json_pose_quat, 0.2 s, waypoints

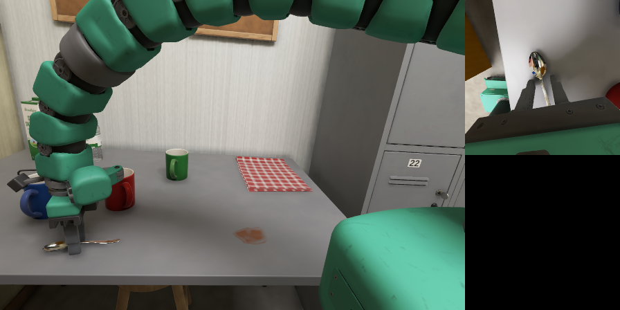R 359 569 14, 1 1 -100, 96 28 1, 32. Camera -80 302 362, 95 -9 -31, -7 -99 8
{"arm": {"position": [0.359, 0.569, 0.014], "rotation": [0.001, 0.600, 0.800, 0.007], "gripper": 0.032}}

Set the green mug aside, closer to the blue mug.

{"arm": {"position": [0.359, 0.569, 0.020]}}
